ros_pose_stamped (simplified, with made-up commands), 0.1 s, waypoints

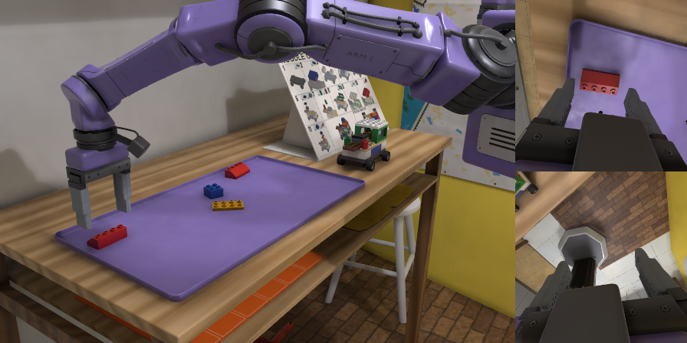R 401 -257 303, 0 0 -100, 0 -100 0, 94. L 428 692 58, 0 0 -100, 42 -91 0, 74. Camera -408 861 424, 82 -47 -34, -49 -87 0
right_pose: {position: {x: 0.4013, y: -0.2567, z: 0.3028}, orientation: {x: -1.000, y: -0.001, z: 0.000, w: 0.001}}
right_gripper: {position: 0.0940}
left_pose: {position: {x: 0.4281, y: 0.6924, z: 0.0584}, orientation: {x: 0.976, y: 0.217, z: -0.001, w: 0.002}}
left_gripper: {position: 0.0737}

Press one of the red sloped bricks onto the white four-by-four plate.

right_pose: {position: {x: 0.4012, y: -0.2571, z: 0.3028}, orientation: {x: -1.000, y: -0.001, z: -0.001, w: 0.001}}
left_pose: {position: {x: 0.4264, y: 0.6922, z: 0.0467}, orientation: {x: 0.976, y: 0.217, z: -0.001, w: 0.002}}
left_gripper: {position: 0.0787}
